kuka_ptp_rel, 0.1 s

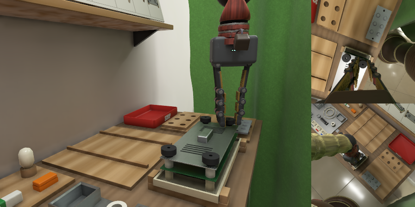R joints 27 9 39 103 0 29 79, 451 -213 906, 0 0 -100, -97 26 0, 24. Torso joints 255. Camera 705 248 1056, -16 -96 -22, -98 18 -3

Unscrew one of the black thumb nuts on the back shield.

PTP_REL {A1 0.00, A2 0.16, A3 -0.10, A4 -0.14, A5 -0.04, A6 0.28, A7 -13.00}
GRIP(21.6)
